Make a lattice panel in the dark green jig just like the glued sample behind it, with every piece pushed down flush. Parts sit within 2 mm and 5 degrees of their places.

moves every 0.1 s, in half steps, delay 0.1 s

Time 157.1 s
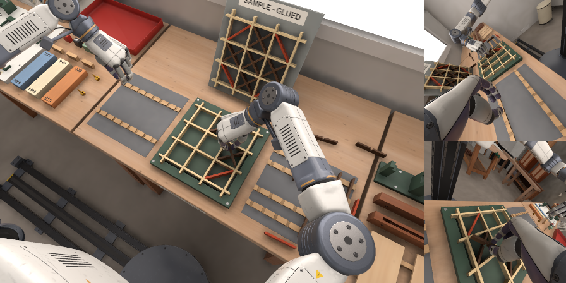C563 R503673330495600499401495486000t515538624i516554625m506544567r491540559l480539554e544622259 L420652381500600500414500550016t515469624i524438625m506438625r490460566l479461559e345608338

R498502500500500500500
hold
hold
hold
R500500496506500504500
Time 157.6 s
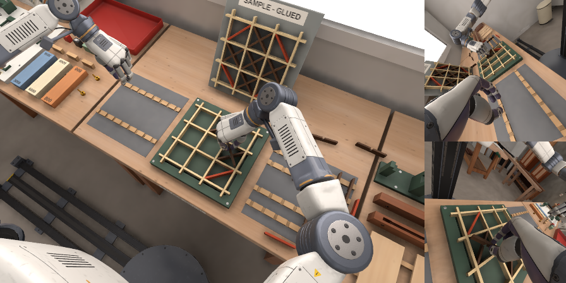C563 R503673330495600499401495486000t515538624i516554625m506544567r491540559l480539554e544623259 L420652381500600500414500550016t515469624i524438625m506438625r490460566l479461559e345608338

R500500494511500509500
R502502494511500509500
R502504498
R500506500
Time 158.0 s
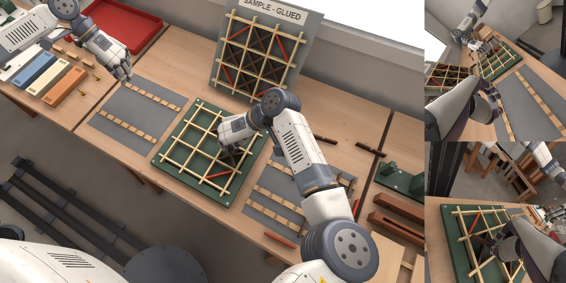C563 R503673329491599505401491486000t515538624i516554625m506544567r491540559l480539554e547624255 L420652381500600500414500550016t515469624i524438625m506438625r490460566l479461559e345608338

R500506500
R500506498
R502504496
R502506496
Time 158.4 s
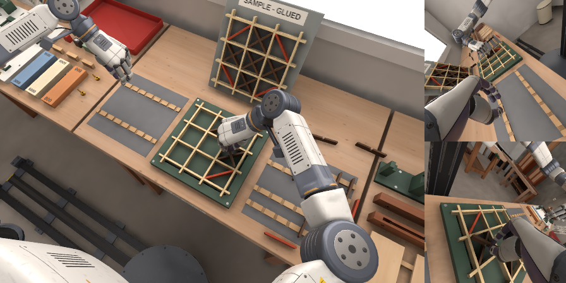C563 R503675329490599505401491486000t515538624i516554625m506544567r491540559l480539554e547625255 L420652381500600500413500550016t515469624i524438625m506438625r490460566l479461559e345608338

R500508498
R498508502496498498500
R498508504492498497500
hold
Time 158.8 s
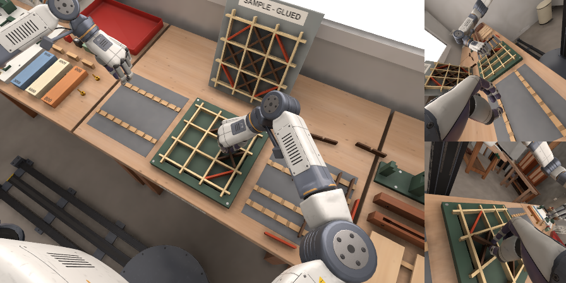C563 R503676329491600503401492485000t515538624i516554625m506544567r491540559l480539554e546625256 L420652381500600500413500550016t515469624i524438625m506438625r490460566l479461559e345608338

hold
hold
hold
hold
R500502502498500500500
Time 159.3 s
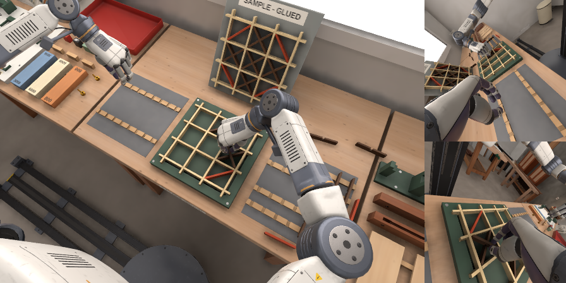C563 R502676329491600502401492485000t515538624i516554625m506544567r491540559l480539554e545625257 L420652381500600500414500550016t515469624i524438625m506438625r490460566l479461559e345608338

R500506502496500500500
R500508502494500498500
R500508502
R500508502
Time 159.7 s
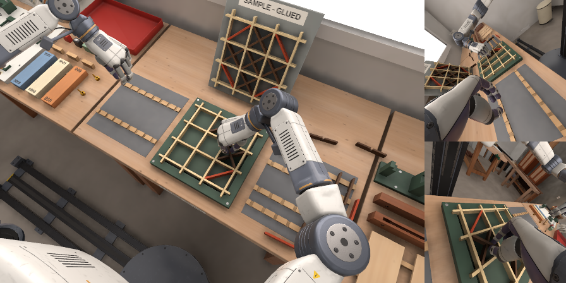C563 R503677329492600499401492486000t515538624i516554625m506544567r491540559l480539554e544626258 L420652381500600500414500550016t515469624i524438625m506438625r490460566l479461559e345608338

R500510500498500500500
hold
R500504500
hold
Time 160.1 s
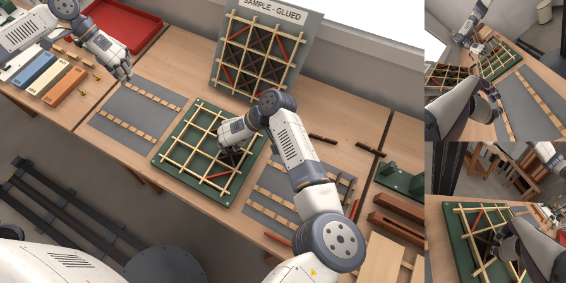C563 R503679329492600498401492486000t515538624i516554625m506544567r491540559l480539554e543626259 L420652381500600500414500550016t515469624i524438625m506438625r490460566l479461559e345608338

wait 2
Rt501505498i501495498l500500501
Rt500499500i500499500l500500501
Rt500498500i500502500l501500500
Rt500496500i499504500l500500499
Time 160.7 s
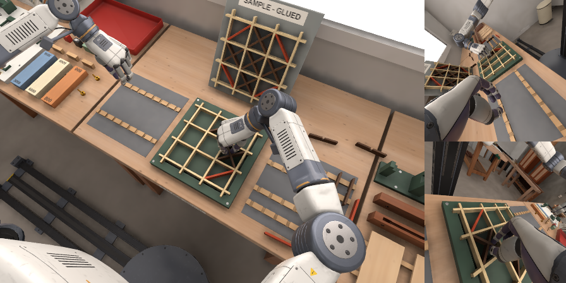C563 R503679329492600498401492486000t515537624i516555626m506544566r491540559l479539554e543626259 L420652381500600500414500550016t515469624i524438625m506438625r490460566l479461559e345608338

Rt500495500i499506500m500500502r500500502l500500501
Ri499506500
Rm500500502r499501505l500501504
Rt501500500i500501500m500500502
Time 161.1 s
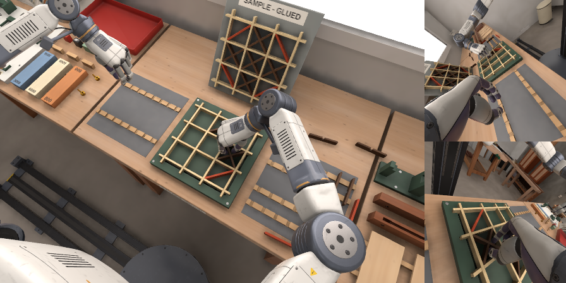C563 R503679329492600498401492486005t514532624i515561625m506544568r491540560l479539555e543626259 L420652381500600500414500550016t515469624i524438625m506438625r490460566l479461559e345608338

R500498500m500500502r500501503l500500503
R500494500m500500502r500500502
R500484500m500500502r500500502l500500502
R504472498m500500502e508478495
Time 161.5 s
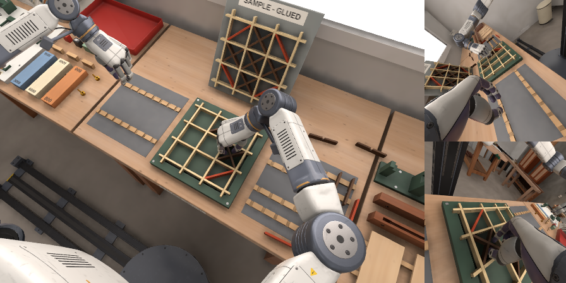C563 R503678329492600498401492486005t515532624i516561626m506543571r490541564l479539559e543626259 L420652381500600500414500550016t515469624i524438625m506438625r490460566l479461559e345608338

R518462495500506500500m500500502
R541458491500514500500m500500502
R565464487500524500500m500500502
R588480481500532500500r500499501
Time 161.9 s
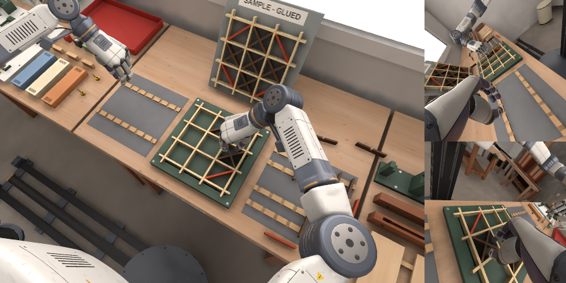C563 R508671328493600499401492492005t515533624i516561626m506543573r490541565l478539560e548621254 L419652381500600500413501550016t515469624i524438625m506438625r490460566l479461559e345608338

R598494479500536500500
R602500478500538500500e541494435
R600500478500540500500e537494437
R600500478500540500500e533494438
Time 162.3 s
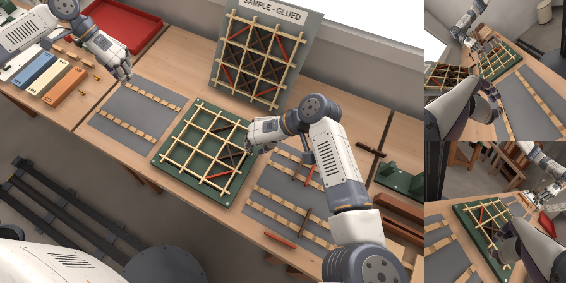C563 R527669324492600500402492516005t515533624i516561626m506543574r490540566l478539560e556621241 L420652381500600500414500550016t515469624i524438625m506438625r490460566l479461559e345608338

R600500480500540500500e527498442
R600500480500538500500e522496446
R596502479500538500500e520494451
R590504481500536500500
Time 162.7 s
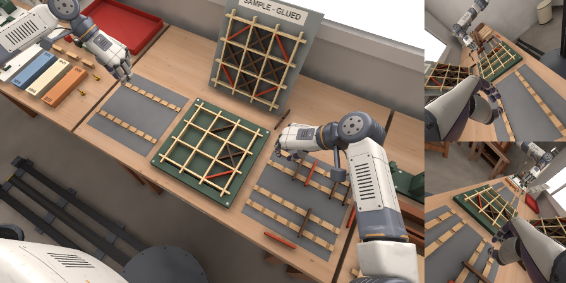C563 R546669319492600502410492542005t515533624i516561626m506543574r490540566l478539560e561620230 L420652381500600500414500550016t515469624i524438625m506438625r490460566l479461559e345608338

R580508482500530500500
R567514485500524500500
R551520490500516500500
R531524494
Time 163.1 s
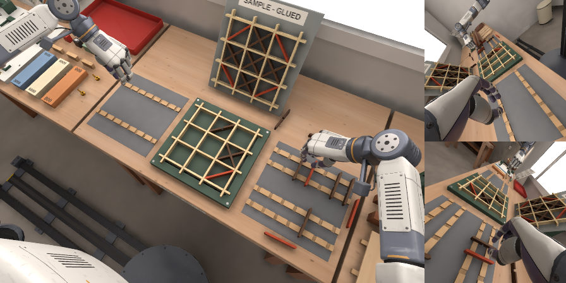C563 R561671315493600504420492559005t515533624i516561626m506543574r490540566l478539560e562621225 L420652381500600500413500550016t515469624i524438625m506438625r490460566l479461559e345608338

R514524497
R504516500
R500510500
hold
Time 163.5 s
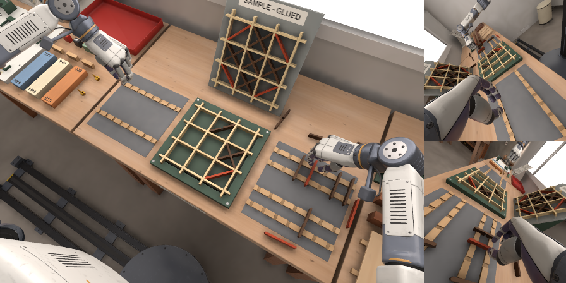C563 R564675315493600504421492560005t515533624i516561626m506543574r490540566l478539560e562622226 L420652381500600500413500550016t515469624i524438625m506438625r490460566l479461559e345608338

hold
hold
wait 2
R500510502
R500520502
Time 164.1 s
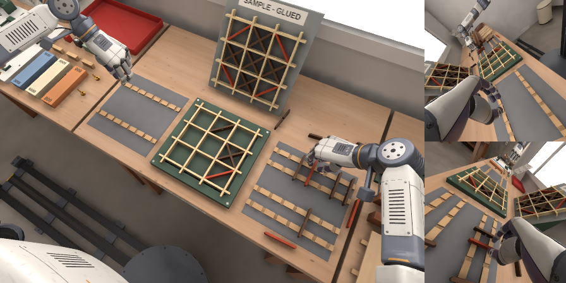C563 R564676315493600504421492560005t515533624i516561626m506543574r490540566l478539560e562623226 L420652381500600500414500550016t515469624i524438625m506438625r490460566l479461559e345608338

R500524502
R502520500
R500514500
R500510500
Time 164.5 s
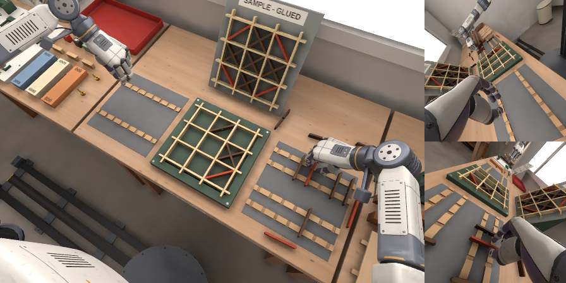C563 R564680315493600504421492560005t515533624i516561626m506543574r490540566l478539560e561625226 L420652381500600500414500550016t515469624i524438625m506438625r490460566l479461559e345608338

R500506500
hold
hold
hold
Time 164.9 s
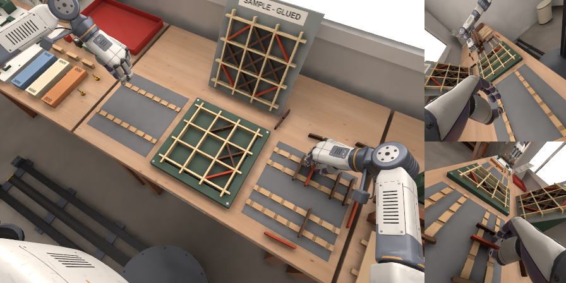C563 R564681315493600504421492560005t515533624i516561626m506543574r490540566l478539560e561625226 L420652381500600500414500550016t515469624i524438625m506438625r490460566l479461559e345608338

Rt500504500i501495500
hold
Rt500504500i501494500
Rt499504500i500494500
Rt499504500i500495500
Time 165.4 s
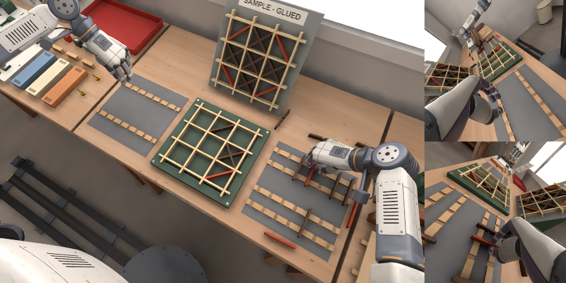C563 R564681315493600504421492560000t515536624i516556626m506543574r490540566l478539560e561625226 L420652381500600500414500550016t515469624i524438625m506438625r490460566l479461559e345608338

Rt500501500i500497499
Rt501505498i501493497m500500499r500501498l501500499
Rt502510496i502490495m500500497r500500497l501500497
Rt502513495
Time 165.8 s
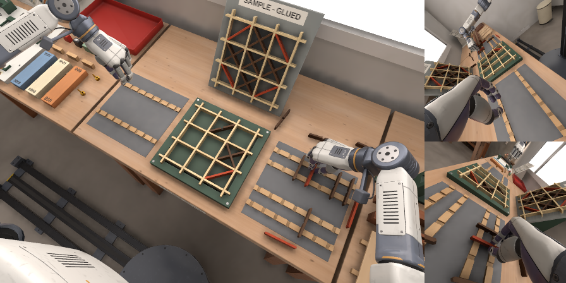C563 R564681315493600504421492560000t515536625i516552626m506543573r490540565l479539559e561625226 L420652381500600500413500550016t515469624i524438625m506438625r490460566l479461559e345608338

Rm500500497r500500497l501500497
Rt501510497m500500497r500500497l501500497
Rt501508497i502489496m500500497r500500497
Rm500500497r500500497l500500498
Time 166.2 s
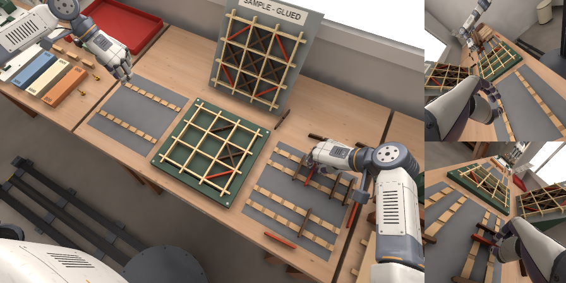C563 R564681315493600504421492560000t515538624i517554625m507544569r490540561l479539555e561625226 L420652381500600500414500550016t515469624i524438625m506438625r490460566l479461559e345608338

Rm500500497l501499499
hold
Rm500500499
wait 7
R500496500
R500490500
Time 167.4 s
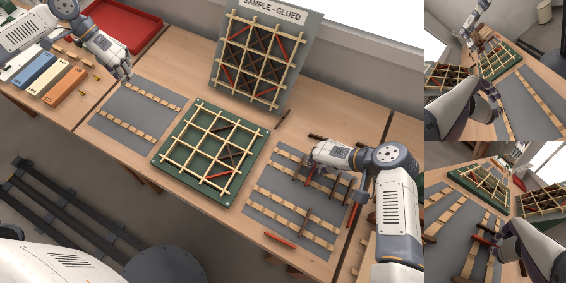C563 R564681315493600504421492560000t515538624i517554625m507544566r490540559l480539554e561625226 L420652381500600500414500550016t515469624i524438625m506438625r490460566l479461559e345608338

R500478500e504482498
R496464502
R481448511500504500500
R460444521500508500500
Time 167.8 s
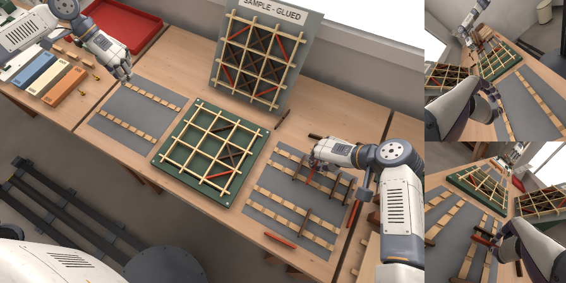C563 R563674316493600504421492561000t515538624i517554625m507544566r490540559l480539554e562621226 L420652381500600500414500550016t515469624i524438625m506438625r490460566l479461559e345608338

R433456537500516500500
R412476547500524500500
R402492553500530500500e499486512
R398496554500532500500
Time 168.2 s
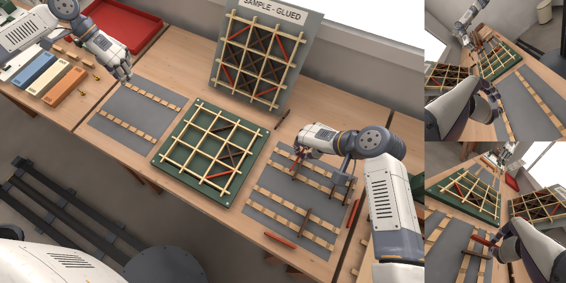C563 R548668325494600504431493572000t515538624i517554625m507544566r490540559l480539554e562619227 L420652381500600500414500550016t515469624i524438625m506438625r490460566l479461559e345608338

R398500552500530500500
R398500554502530500500
R398500554502530500500
R400500555500532500500e480472553
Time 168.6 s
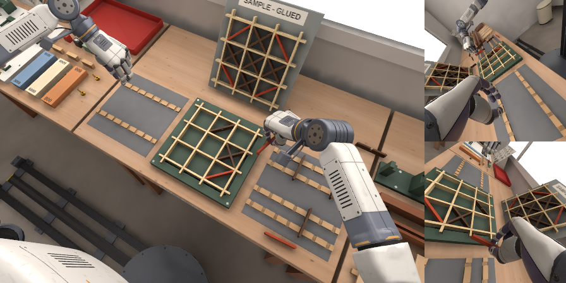C563 R528668336495600506447493584000t515538624i517554625m507544566r490540559l480539554e560616234 L420652381500600500414500550016t515469624i524438625m506438625r490460566l479461559e345608338

R400500555500532500500
R400498555500532500500
R398500554502532500500
R398500554502530500500
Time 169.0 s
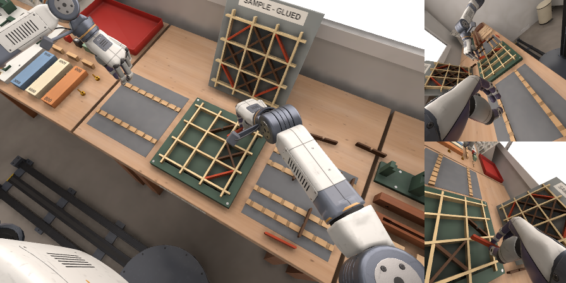C563 R508668347497600506466493594000t515538624i517554625m507544566r490540559l480539554e554611247 L420652381500600500414500550016t515469624i524438625m506438625r490460566l479461559e345608338

R406500551502528500500e446486576
R416502546500526500500
R429508539500520500500
R441514532500514500500
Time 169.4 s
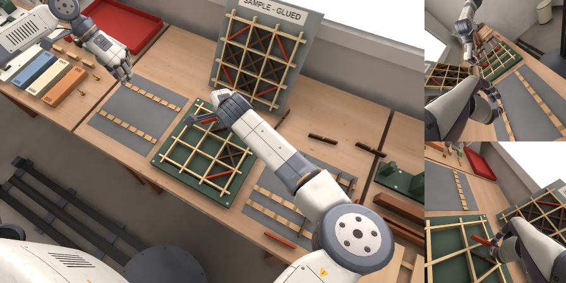C563 R491669356498600507482493598000t515538624i517554625m507544566r490540559l480539554e543610261 L420652381500600500413500550016t515469624i524438625m506438625r490460566l479461559e345608338

R462520521
R475520512
R490518505
R494512502
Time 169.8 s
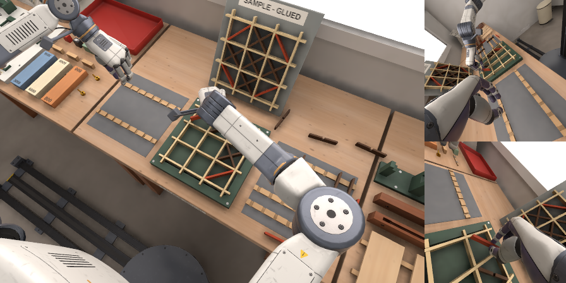C563 R486673360498600507485493599000t515538624i517554625m507544566r490540559l480539554e539612266 L420652381500600500414500550016t515469624i524438625m506438625r490460566l479461559e345608338

R500506500
hold
hold
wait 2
R500500498503502492500
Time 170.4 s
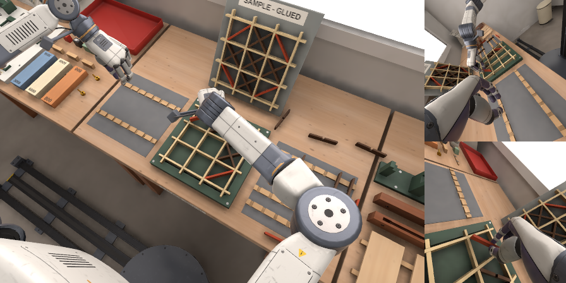C563 R486673360498600507485493599000t515538624i517554625m507544566r490540559l480539554e539613266 L420652381500600500414500550016t515469624i524438625m506438625r490460566l479461559e345608338

R500498498505502486500
R498500498
R498504500
R500508500500500498500
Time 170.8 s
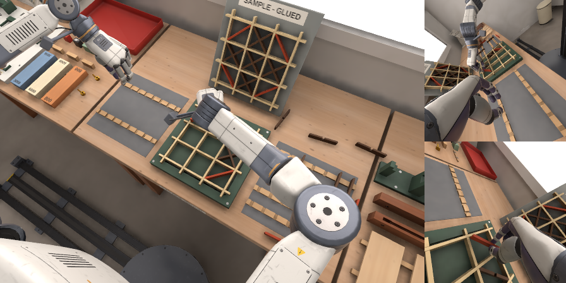C563 R486673360505599509485491599000t515538624i517554625m507544566r490540559l480539554e538612267 L419652381500600500414500550016t515469624i524438625m506438625r490460566l479461559e345608338

R500506500
R498504500
R496504500
R496506500
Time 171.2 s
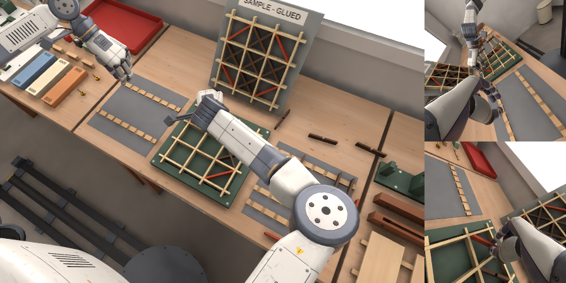C563 R486674360505599510485491599000t515538624i517554625m507544566r490540559l480539554e538613267 L420652381500600500414500550016t515469624i524438625m506438625r490460566l479461559e345608338

R498508500
R502508500500500504500
R504506500497500508500
R504504500
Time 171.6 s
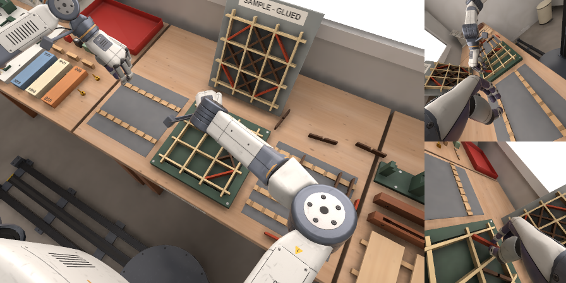C563 R485676359504599509485491599000t515538624i517554625m507544566r490540559l480539554e538614267 L420652381500600500414500550016t515469624i524438625m506438625r490460566l479461559e345608338

hold
hold
hold
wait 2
R502504500500500504500
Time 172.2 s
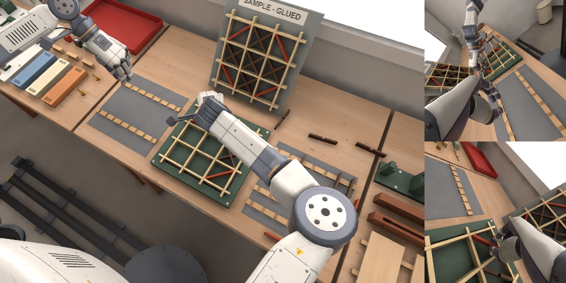C563 R486676359502600508486492599000t515538624i517554625m507544566r490540559l480539554e538614266 L420652381500600500414500550016t515469624i524438625m506438625r490460566l479461559e345608338

R502510500499500508500e502500498
R502514500e500504500
R502514500
R500510500
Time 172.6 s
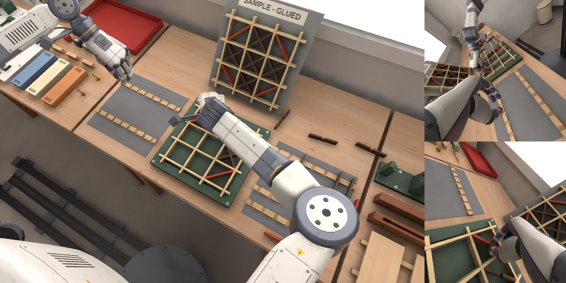C563 R486679359498600508486492599000t515538624i517554625m507544566r490540559l480539554e539615266 L420652381500600500414500550016t515469624i524438625m506438625r490460566l479461559e345608338

hold
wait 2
Rt501504498i501495498l500499500
Rt499500500i500499500l500500501
Rt500498500i500502500l500501500
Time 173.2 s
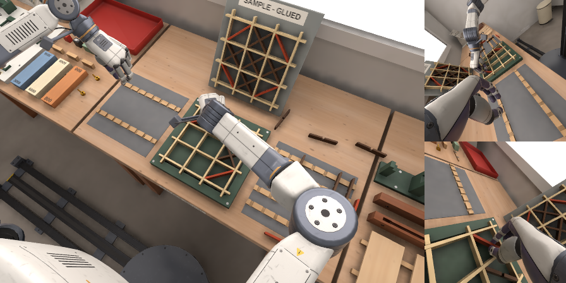C563 R486679360498600508486492599000t515537623i517554625m507544566r490540559l479538554e538615266 L420652381500600500414500550016t515469624i524438625m506438625r490460566l479461559e345608338

Rt500496500i499504500l500501500
hold
Rt500498500
Ri499504500m500500502r500500502l500500502
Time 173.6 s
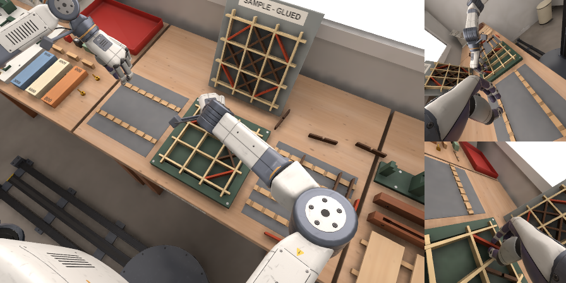C563 R486679360498600508486492599002t515533623i516558625m507544566r490540559l479539554e538615266 L420652381500600500414500550016t515469624i524438625m506438625r490460566l479461559e345608338

Rt500500501r500500504l500500504
R500498500t500500501m500500502r500500504
R500494500m500500502r500501503l500501503
R502484500t500499500m500500502r500500502l500500502
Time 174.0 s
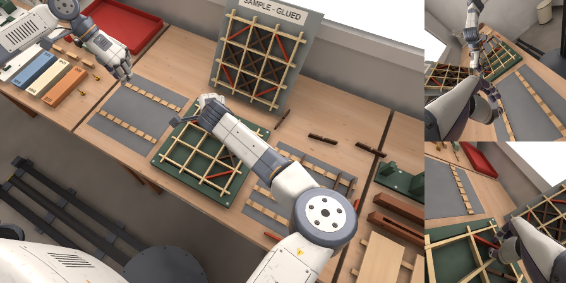C563 R486678360498600508486492599004t515533624i516561625m507544569r490540564l479539558e539615266 L420652381500600500414500550016t515469624i524438625m506438625r490460566l479461559e345608338

R506470498m500500502r500500502
R522458496498502500500m500500502r500500502
R549456490498506500500m500500502
R579466484500512500500m500500502
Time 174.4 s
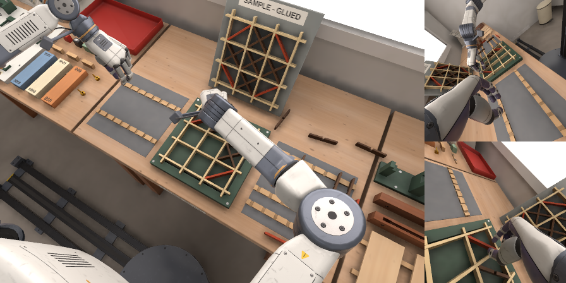C563 R490671359499600508487492599005t515532624i516561625m507543571r490540566l478539559e541611264 L419652381500600500414501550016t515469624i524438625m506438625r490460566l479461559e345608338

R604484480500520500500m499500502e546488451
R614496479500524502500m499500502e546488447
R616500479500524500500
R616500477500524500500m500500501
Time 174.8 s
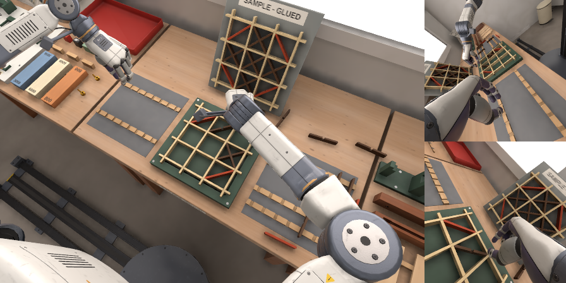C563 R511669354499600508502492600005t515532624i516561625m506543573r490540566l478539559e550609253 L420652381500600500413500550016t515469624i524438625m506438625r490460566l479461559e345608338

R616500477498524500500
R616500477498524500500
R616502477500524500500e525498458
R616500479500524500500e523494458
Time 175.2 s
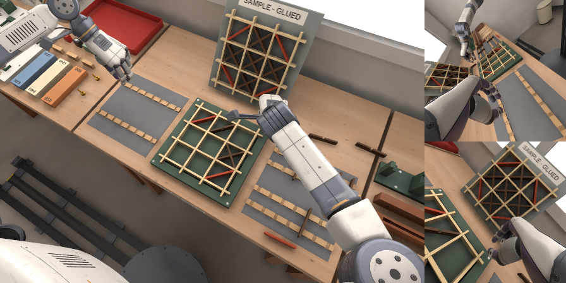C563 R534669349501600508518492598005t515532624i516561625m506543574r490540566l478539559e556610243 L420652381500600500413500550016t515469624i524438625m506438625r490460566l479461559e345608338

R616500479500524500500e521492461
R616500477500526500500
R618500477500526500500
R614502479500524500500
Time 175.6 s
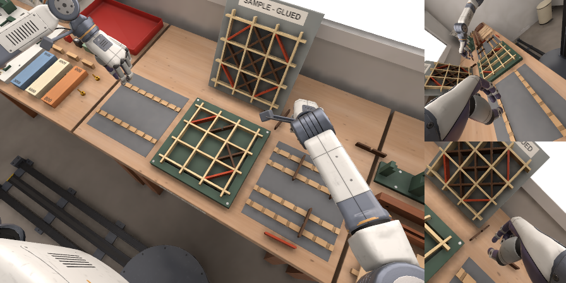C563 R557669344501600508535492594005t515532624i516561625m506543574r490540566l478539559e559609236 L420652381500600500413500550016t515469624i524438625m506438625r490460566l479461559e345608338

R608504480500522500500
R594508481500518500500e507500486
R577516486500514498500 Le502496502
R555524490500508498500
